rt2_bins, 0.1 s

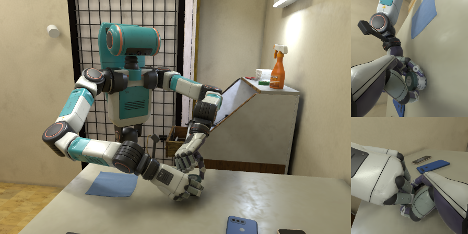R 668 -131 22, -4 79 -62, 100 5 0, 39, tips 15 17 122, 24 71 123, 7 72 123, -8 29 64, -17 31 57. L 659 -127 46, 47 -3 -88, 8 100 1, 27, tips 15 -14 122, 15 -82 123, 7 -32 72, -8 -28 66, -16 -31 57. Camera 1151 -595 426, -75 60 -27, 62 78 2

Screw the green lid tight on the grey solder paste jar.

0 128 128 128 128 128 128 187 128 128 128 128 128 128 128 128 128 128 128 128 128 128 128 128 127 128 128 128 155 170 128 128 128 128 128 128 128 128 128 128 128 128 128 128 128
